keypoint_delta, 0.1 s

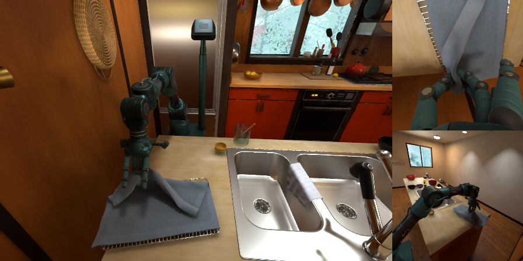R -207 487 500, -2 99 -15, -5 -15 -99, 1, tips 0 -15 145, 35 87 141, 12 4 148, -12 5 147, -35 85 142. Camera 1552, 0 52 85, 100 0 0

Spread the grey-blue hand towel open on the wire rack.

R502477519497497482500497491t500517493i500500500m500486494r500489495l500500500
